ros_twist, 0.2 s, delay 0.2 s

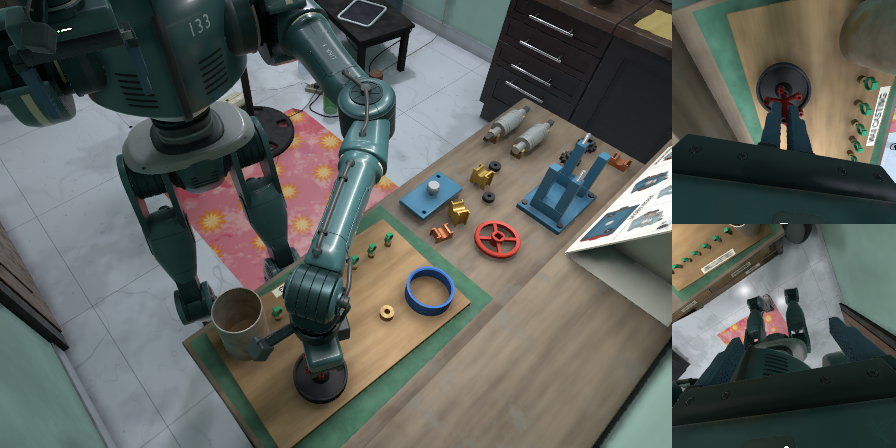R 245 -109 420, 0 0 -100, 0 -100 0, 110. L 589 53 106, 0 0 -100, -99 17 0, 9. Base. Camera 842 -41 808, -54 26 -80, 43 90 1

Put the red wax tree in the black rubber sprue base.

right_twist: {linear: {x: 0.000, y: 0.000, z: 0.000}, angular: {x: 0.00, y: 0.00, z: 0.00}}
right_gripper: {position: 0.110}
left_twist: {linear: {x: 0.000, y: 0.000, z: -0.015}, angular: {x: 0.00, y: 0.00, z: 0.62}}
left_gripper: {position: 0.006}
cmd_vel: {linear: {x: 0.000, y: 0.000}, angular: {z: 0.00}}
